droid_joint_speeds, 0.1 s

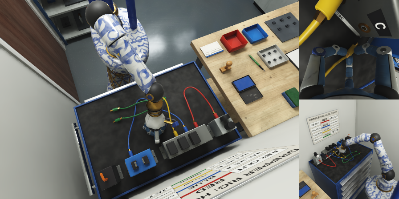R joints 20 33 32 93 -51 38 118, 674 -19 6, 50 -17 -85, 13 -95 27, 15, tips 0 -14 132, 19 11 131, -9 6 132. Torso joints 490. Base. Camera 767 -82 786, -33 13 -94, 40 92 -1

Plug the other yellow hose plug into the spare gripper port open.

[0.00, 0.00, 0.00, 0.00, 0.00, 0.00, 0.00, 1.00, 0.000, 0.000, 0.000, 0.000, 0.000, 0.000, 0.000, 0.000, 0.000, 0.000, 0.000, 0.000, 0.00]
